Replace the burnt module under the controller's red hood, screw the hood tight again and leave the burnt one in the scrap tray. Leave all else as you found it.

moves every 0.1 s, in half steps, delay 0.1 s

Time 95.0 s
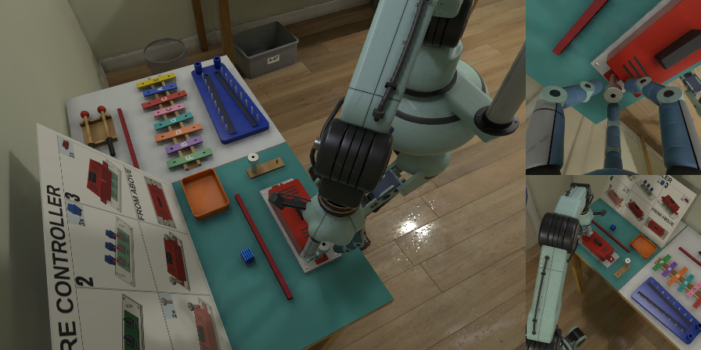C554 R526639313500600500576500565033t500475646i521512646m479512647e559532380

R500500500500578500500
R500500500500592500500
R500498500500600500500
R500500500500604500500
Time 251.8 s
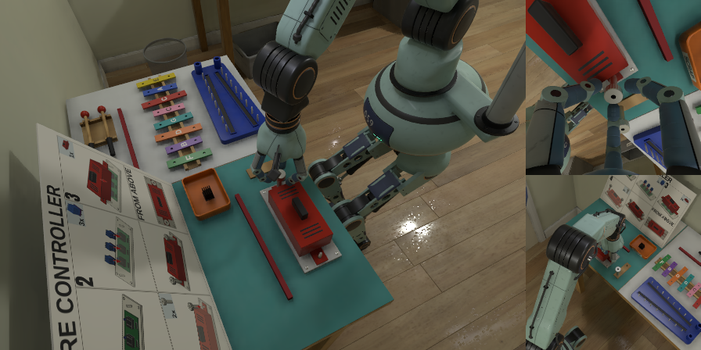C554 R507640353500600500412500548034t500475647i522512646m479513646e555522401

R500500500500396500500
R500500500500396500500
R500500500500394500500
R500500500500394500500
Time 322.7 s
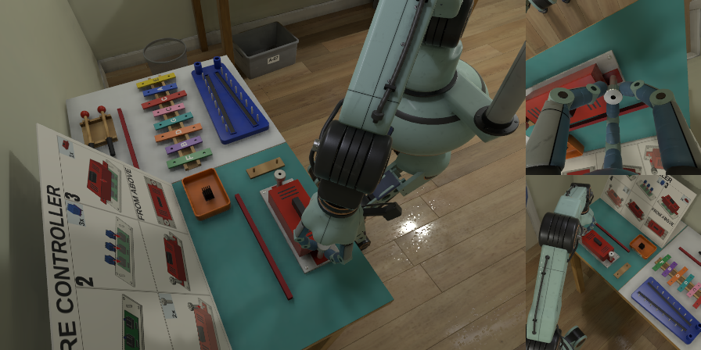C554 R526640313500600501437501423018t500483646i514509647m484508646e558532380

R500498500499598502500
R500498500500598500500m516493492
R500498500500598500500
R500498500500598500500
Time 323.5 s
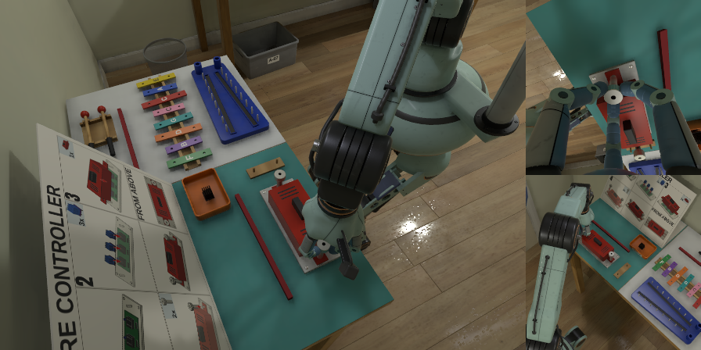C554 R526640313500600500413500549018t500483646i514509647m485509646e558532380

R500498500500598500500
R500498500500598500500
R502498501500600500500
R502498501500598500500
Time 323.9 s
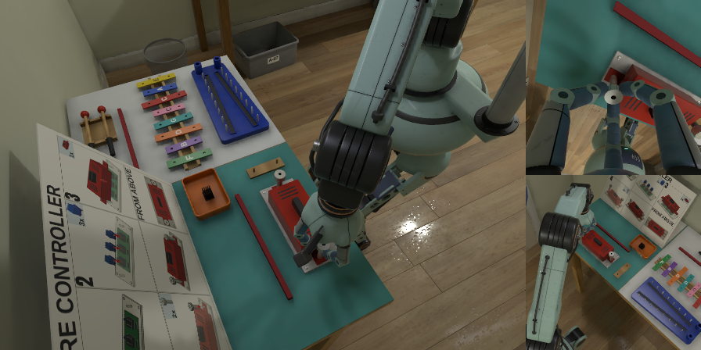C554 R526640313500600500478500598018t500483646i515509647m485509646e558532380

R502498501500590500500
R502498501500556500500
R502498501500522500500
hold
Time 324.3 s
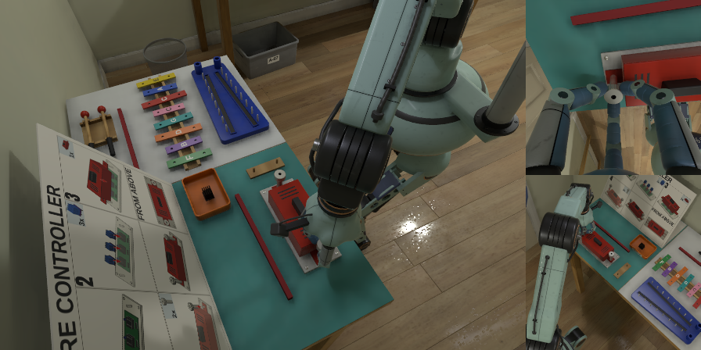C554 R526640313500600500522500598018t500483646i515509647m485509646e558532380

hold
Rt499510495i486492492m511493494
R502498501500498500500t500503499i495497498m504498498
Rt500499500i501501500m499501500
Rt500497500i502502500m497502500
Rt500495500i504503500m496503500
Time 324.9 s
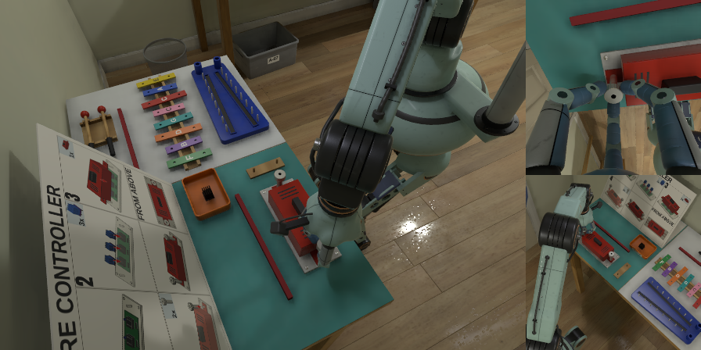C554 R526639313500600500522500598023t500480647i517510647m484510646e559532380

Rt500494499i506503499m494503500
Rt500495500i504502499m496502500
Rt500498500
Rm499500500
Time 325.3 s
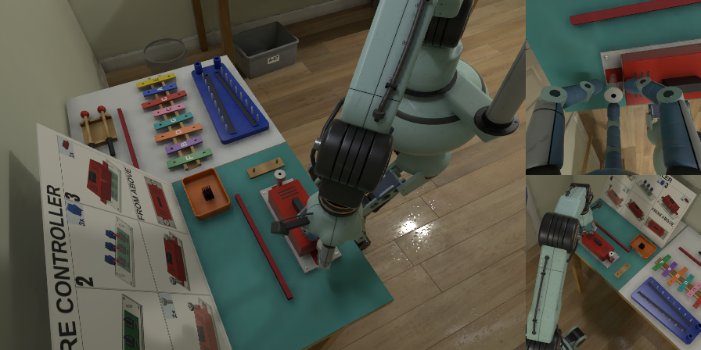C554 R526639313500600500522500598034t500475646i522513646m479512646e559532380

hold
R500502500500498500500
R500502500500488500500
R500500500500476500500
R500500500500462500500
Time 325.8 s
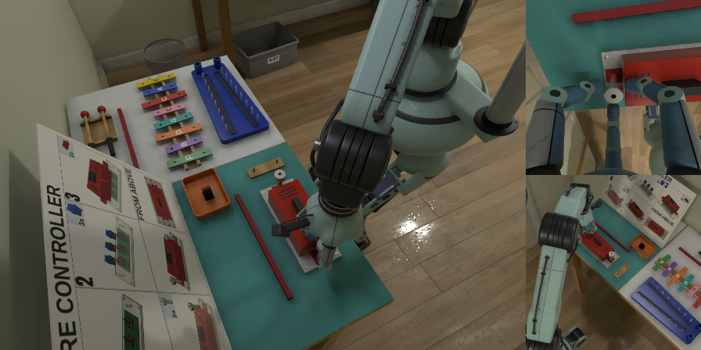C554 R526640313500600500516500599033t500475646i522513646m479512646e559532380

R498500499500448500500
R498500499500434500500
R500500500500422500500
R500500500500408500500
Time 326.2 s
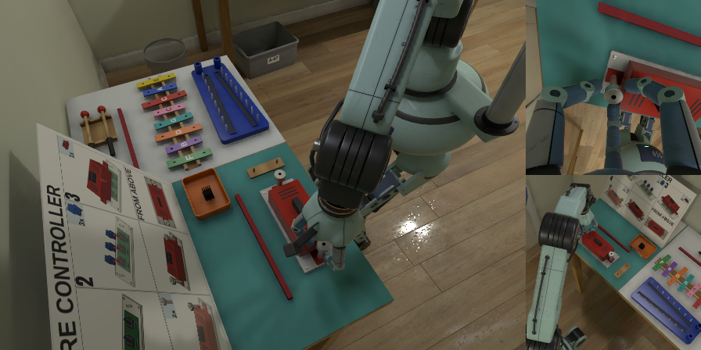C554 R526640313500600500465500594033t500475646i522513646m479512646e558532380

R500500500500400500500
R500500500500396500500
R500500500500394500500
R500500500500394500500
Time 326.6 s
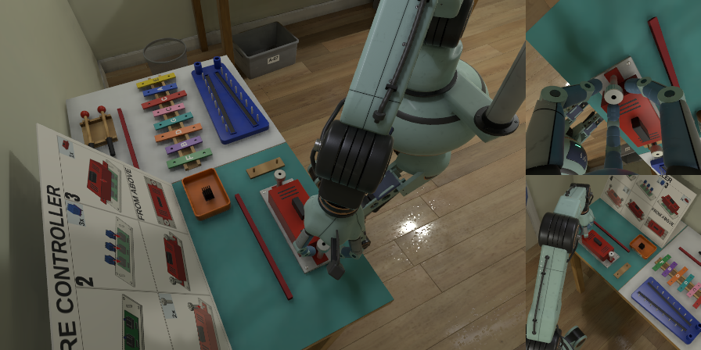C554 R526640313500600500414500551034t500475646i522513646m479512646e559532380

R500500500500396500500
R500500500500396500500
R500500500501394498500
R500500500501394498500
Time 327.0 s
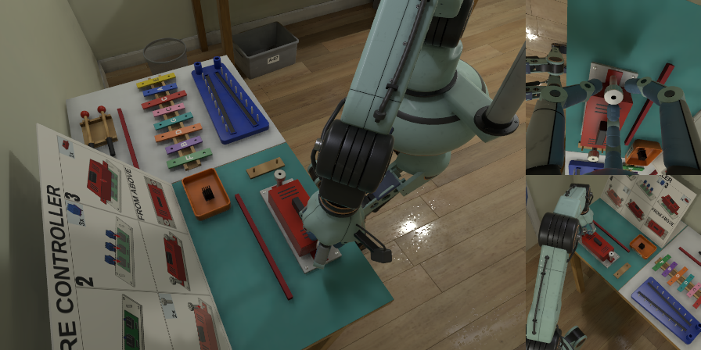C554 R526640313500600500403500474034t500475646i522513646m479512646e559532380

R500500500500394500500
R500500500500394500500
R500500500500394500500
R500500500500394500500
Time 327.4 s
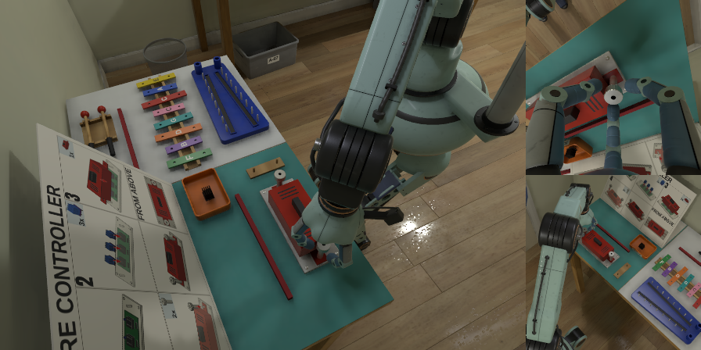C554 R526640313500600500452500412034t500475646i522513646m479512646e559532380

R500500500500394500500
R500500500500394500500
R500500500500396500500
R500500500500394500500
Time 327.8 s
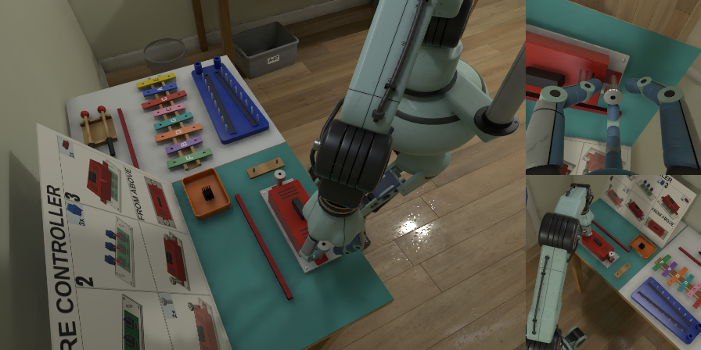C554 R526640313500600500530500404034t500475646i522513646m479512646e558532380

R500500500500394500500
R500500500500392500500
R500500500500394500500
R500500500500396500500
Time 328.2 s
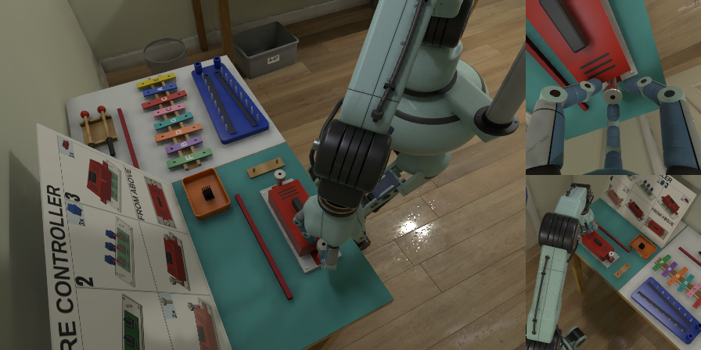C554 R526640313500600500594500465034t500475646i522513646m479512646e558532380

R500500500500396500500
R500500500499394502500
R500500500499396502500
R500498500500394500500
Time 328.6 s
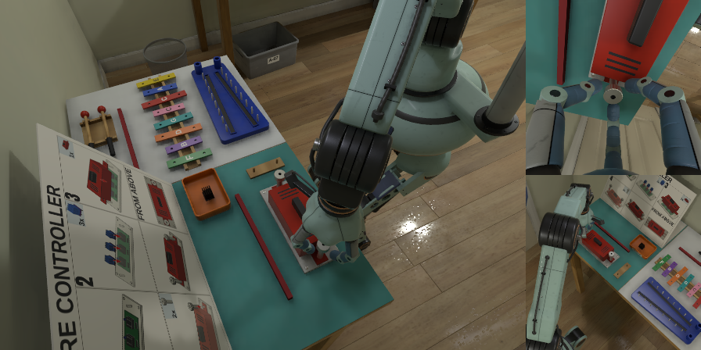C554 R526640313500600500591500542034t500475646i522513646m479512646e559532380

R500500500500400500500
R500500500500438500500
R500500500
hold
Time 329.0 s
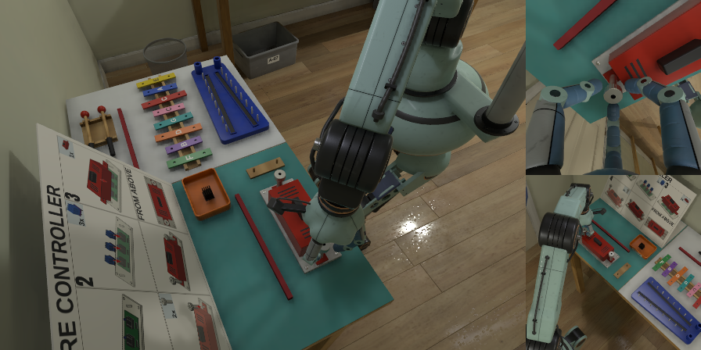C554 R526640313500600500561500579034t500475646i522513646m479512646e558532380

hold
Rt500505500i497498500m504498500
hold
Rt500505500i497498500
Rt500505500i496498500m504498500
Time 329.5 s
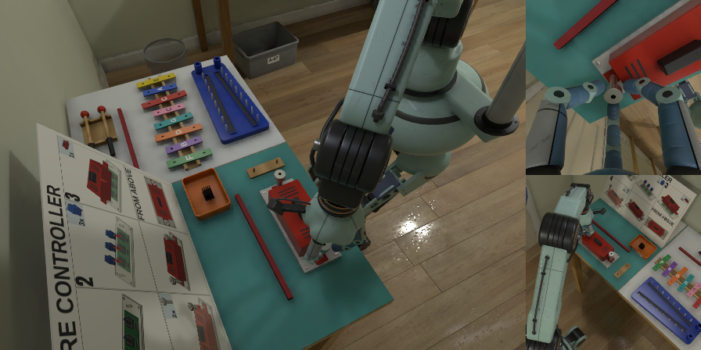C554 R526640313500600500561500579026t500480646i519511646m482510646e558532380

Rt500505500m504498500
Rt500499500i496498500m504498500
Ri496498500m499500500
Rt500505498i497498498m504498498
Rt500511496i491495495m510494495
Rt500512496i489494494m512493494
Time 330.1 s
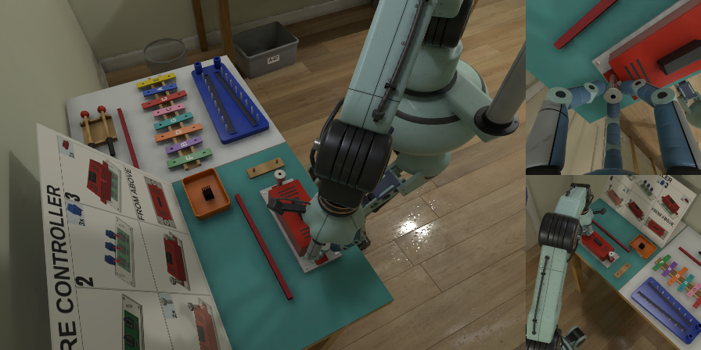C554 R526640313500600500561500579021t500481647i516509646m484509646e558532380

Rm512493494
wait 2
R500500500500510500500m511494494
R500500500500524500500
R500500500500538500500
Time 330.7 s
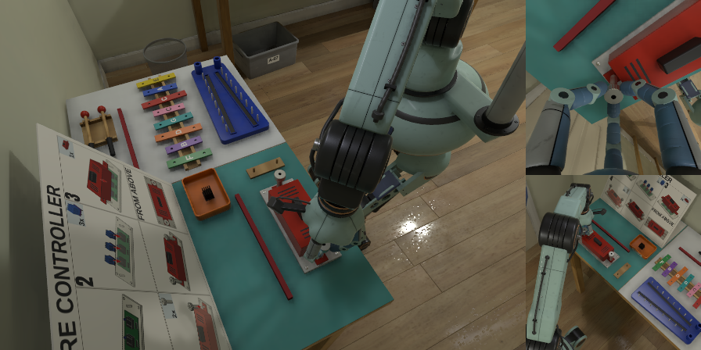C554 R526640313500600500566500575019t500483647i516509646m485509646e558532380

R500498500500552500500
R500498500500566500500
R502500501500578500500
R502500501500588500500t500510495i488495494m511492494
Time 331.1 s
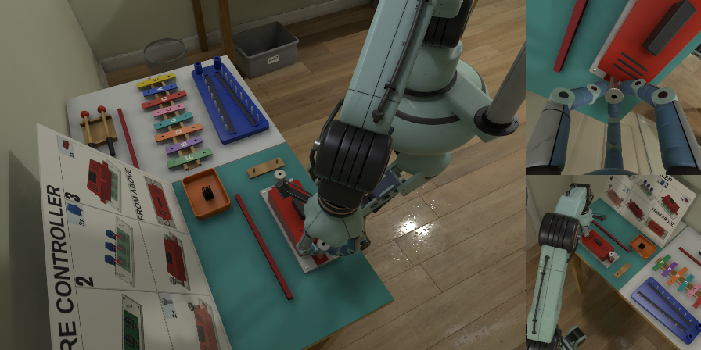C554 R526640313500600500591500541019t500483647i516509646m486510646e558532380

R500500500500594500500t500512494i486494493m512491493
R500500500501598498500t500513494i485493492m514490492
R502500501501598498500t500513494i484493492m515490492
R502500501500598500500
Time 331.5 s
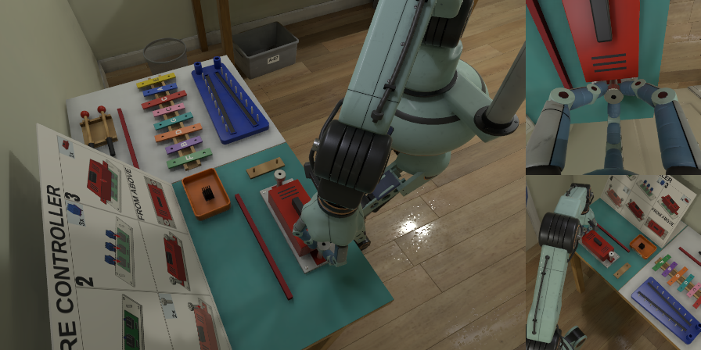C554 R526640313500600500593500462019t500483646i516509646m486509646e558532380

R502500501500600500500m515490491
R500500500500598500500
R500500500500598500500
R501498498500598500500
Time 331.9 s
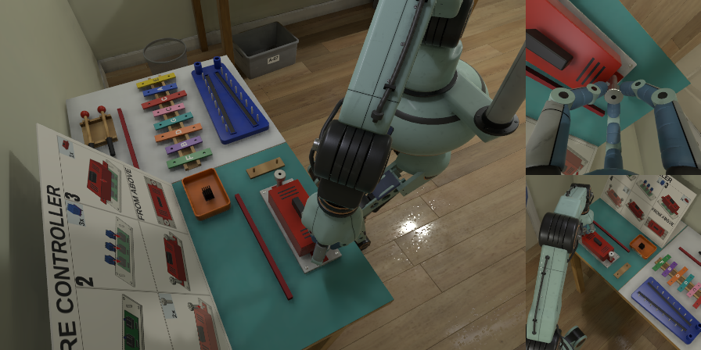C554 R526640313500600500550500413018t500483646i515509646m485509646e558532380

R501498498500598500500
R501498498500598500500
R501500498500598500500
R501500498498600499500
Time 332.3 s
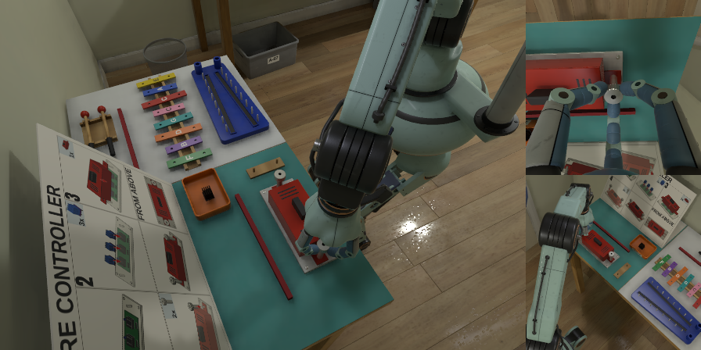C554 R526640313500600501478500402019t500483647i515509646m485509646e558532380

R501500498498598499500
R501500498500598500500
R501500498500598500500
R501498498500598500500
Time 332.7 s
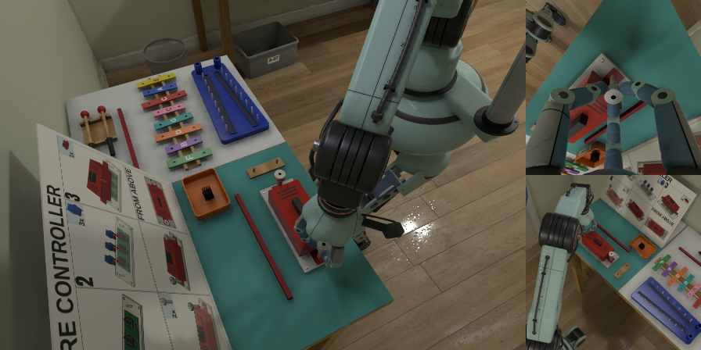C554 R526640313500600500413500451019t500483646i515509646m485509646e558532380

R500498500500598500500
R500500500500600500500
R502498501499598502500
R500498500499598502500
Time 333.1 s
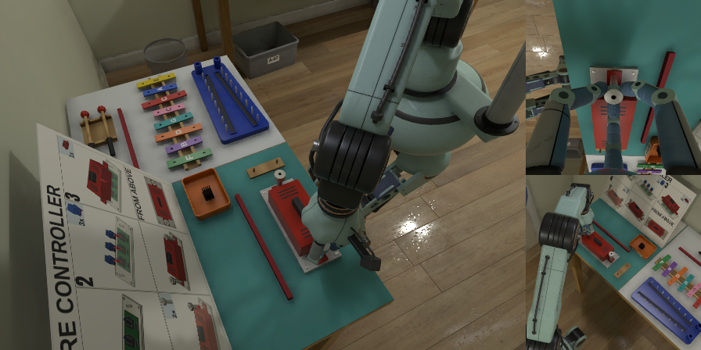C554 R526640313500600500403500523019t500483646i515510646m485509646e559532380

R500500500500598500500
R500498500500598500500
R500498500500598500500
R502498501500600500500t500514493i485493492m516491491
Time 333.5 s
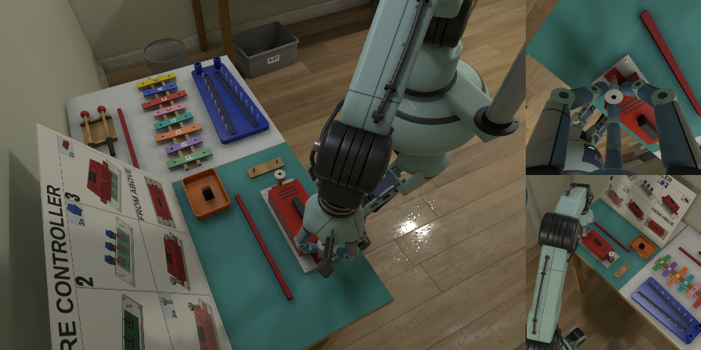C554 R526640313500600500444500583019t500483646i515510646m485509646e558532380

R502498501500600500500
R500498500500598500500
R499498502500590500500
R501498503500556500500
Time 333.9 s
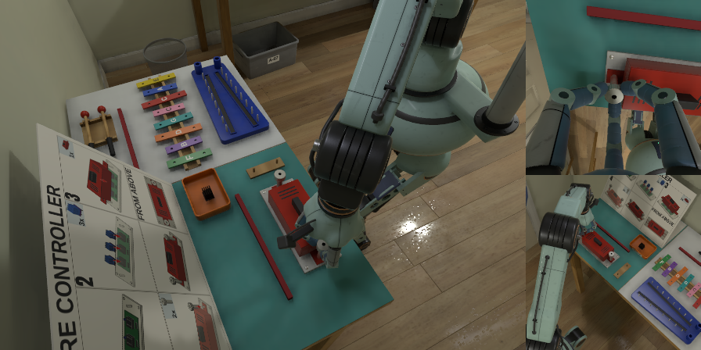C554 R526640313500600500513500599019t500483646i516509646m486510646e558532380

R501498503500520500500
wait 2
Rt500510495i488495494m511492494
Rt500504498i496498498m504497498
Rt500499500i501501500m499501500
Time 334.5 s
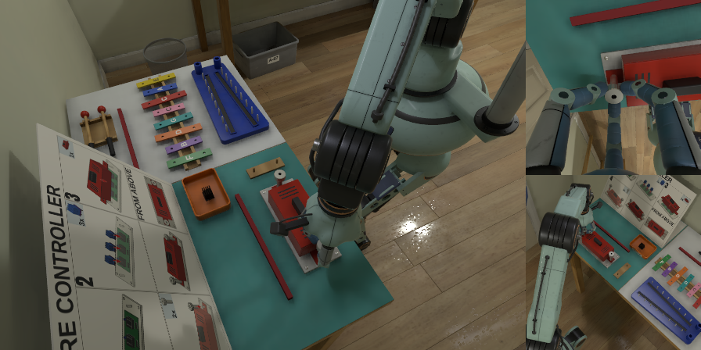C554 R526640313500600500522500598019t500483646i516509646m486510646e558532380

Rt500497500i503502500m497502500
R500498500t500496500i504503500m496503500
Rt500494499i505503500m494503500
Ri503502500m495502500
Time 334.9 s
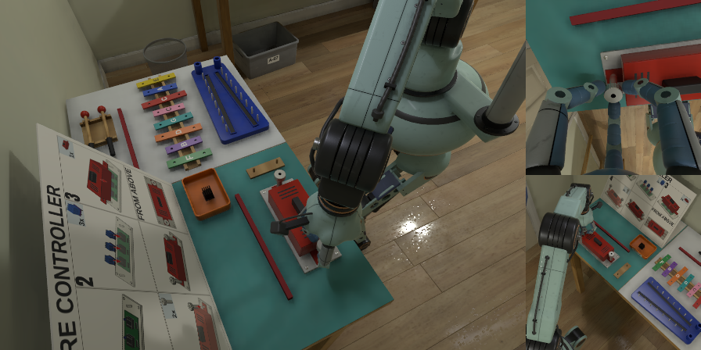C554 R526639313500600500522500598027t500479647i519511646m483512646e558532380

Rt500497500
hold
hold
R500502500m500499500
R500502500500490500500
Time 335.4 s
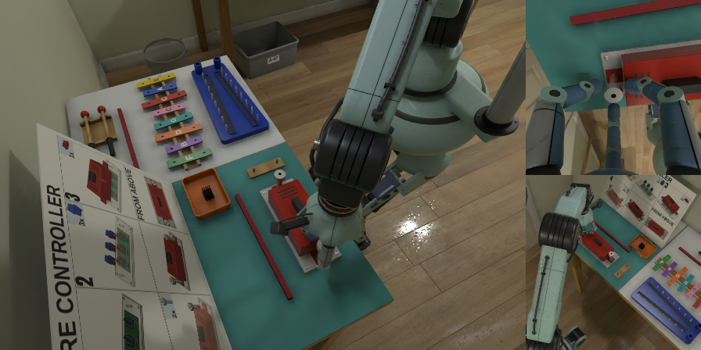C554 R526640313500600500522500598034t500475646i521513646m479513646e558532380

R500500500500476500500
R500500500500460500500
R500500500500448500500
R500500500500434500500
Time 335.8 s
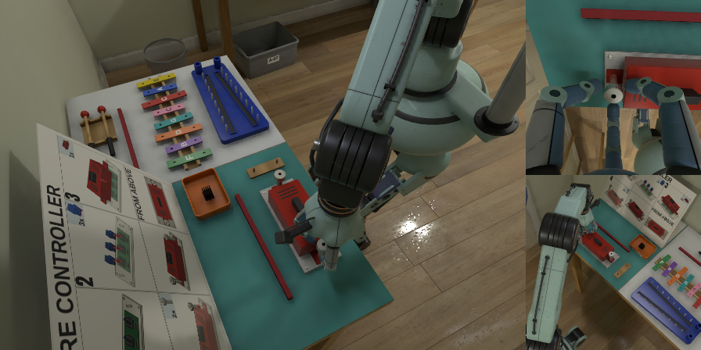C554 R526640313500600500494500600034t500475647i521513646m479512646e558532380

R500500500500422500500
R500500500500410500500
R501500498500398500500
R500500500500396500500
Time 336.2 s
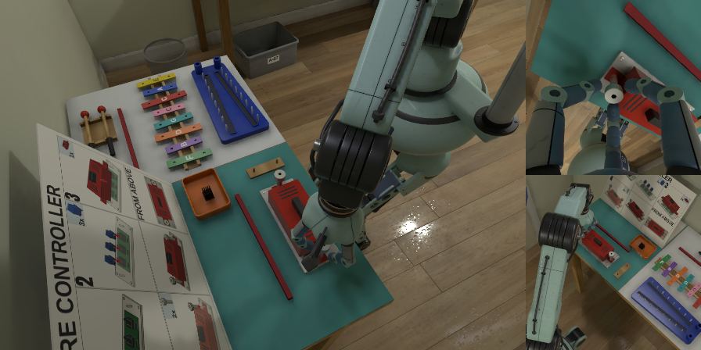C554 R526640313500600500440500580034t500475647i521513646m479512646e558532380

R500500500500396500500
R500500500500394500500
R500500500500394500500
R500500500500394500500
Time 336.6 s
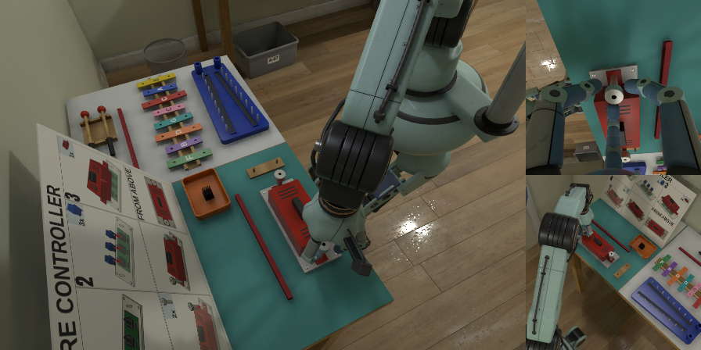C554 R526640313500600500401500513033t500475647i521513646m479512646e559532380

R500500500500394500500
R500500500500394500500
R499500502501394498500
R499500502501394498500
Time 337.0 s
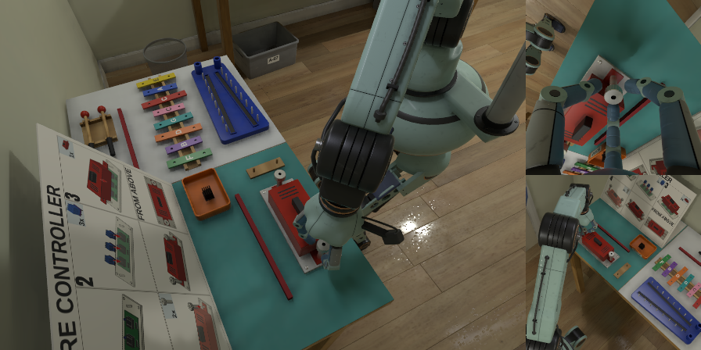C554 R526640313500600500422500438033t500475647i521513646m479512646e559532380

R498500499500394500500
R499500497500394500500
R501500498500394500500
R500500500500396500500
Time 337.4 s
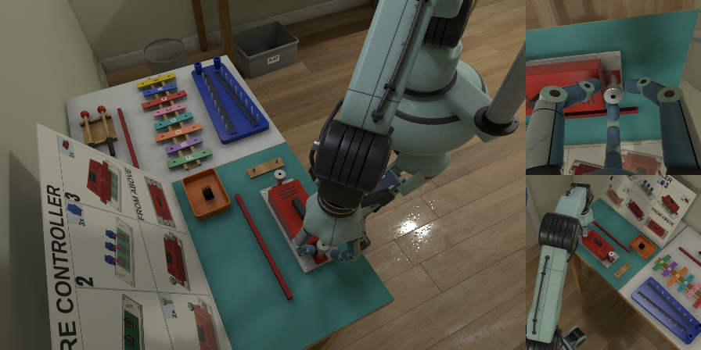C554 R526640313500600500491500400033t500475646i521513646m479512646e558532380

R500500500500396500500
R500500500500392500500
R502500501500394500500
R502500501500394500500
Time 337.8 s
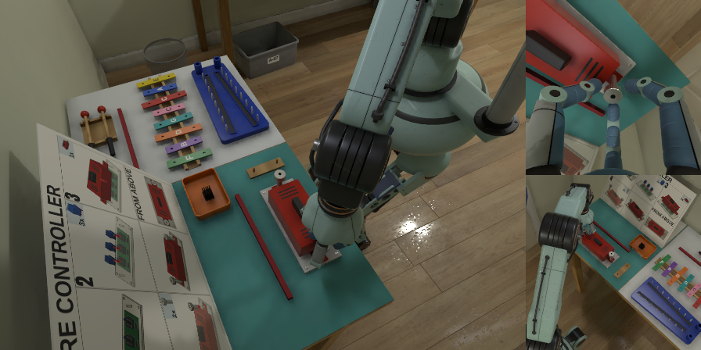C554 R526640313500600500565500424033t500475646i521513646m479512646e558532380

R500500500500394500500
R500500500500396500500
R500502500500394500500
R500502500500392500500
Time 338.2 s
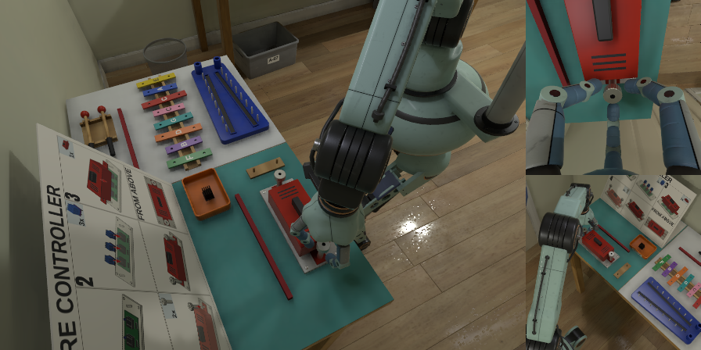C554 R526640313500600500600500504033t500475646i521513646m479512646e558532380

R498500499500394500500
R500500500500396500500
R500500500500402500500
R500500500498440499500
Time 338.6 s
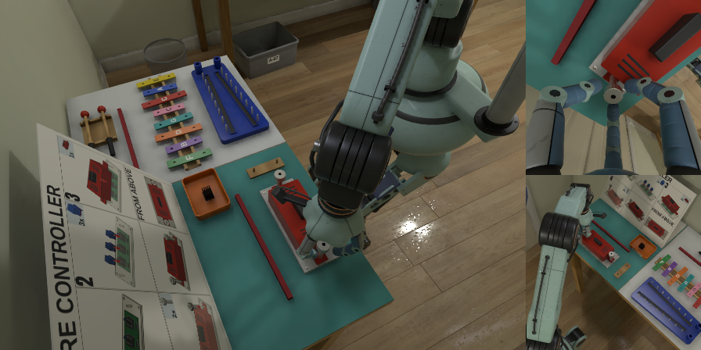C554 R526640313500600500574500567033t500475646i521513646m479512646e558532380

R500500500498478499500
hold
hold
Rt500505500i497498500m503498500
hold
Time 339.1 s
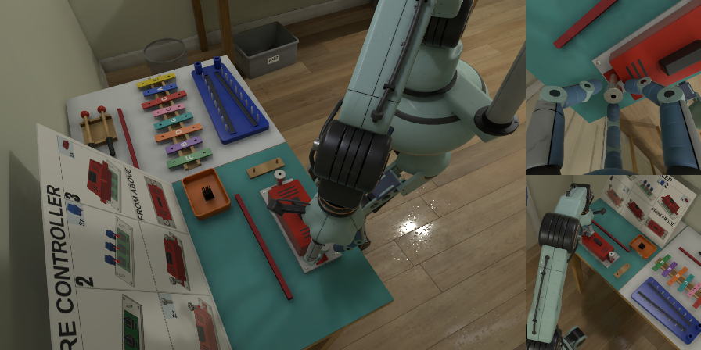C554 R526640313500600500561500579033t500475646i521513646m479512646e558532380

Rt500505500m504498500
Rt500505500i497498500m504498500
Rt500505500i497498500m504498500
Rt500499500i497498501
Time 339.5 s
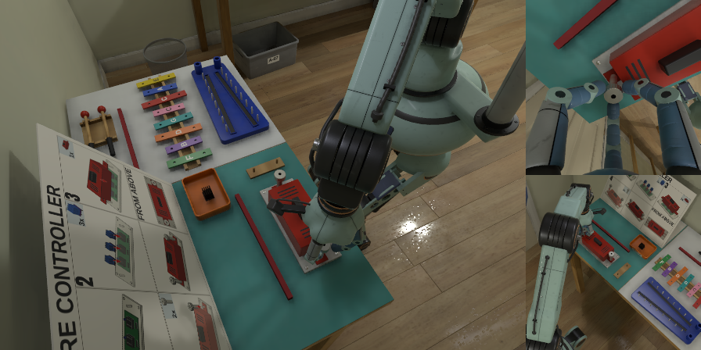C554 R526640313500600500561500579023t500481647i518511646m483510646e558532380

Rt500499499i499499500m504498500
Rt500505498i496498498m504498498
Rt500513495i489493493m512493493
Rt500517493i483490490m517490489
Rt500512495i487492493m513492493
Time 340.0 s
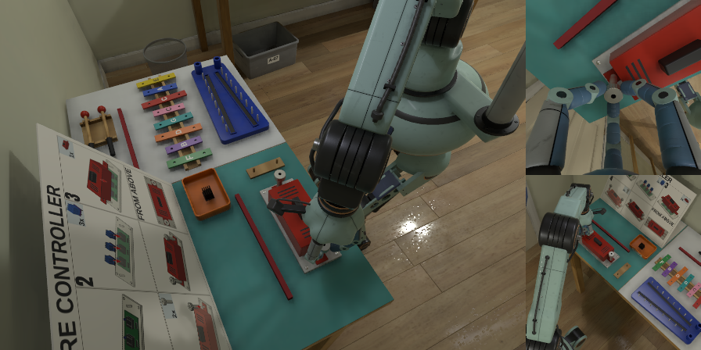C554 R526640313500600500561500579019t500482646i516509646m485508646e558532380

Rm513493493
hold
hold
hold
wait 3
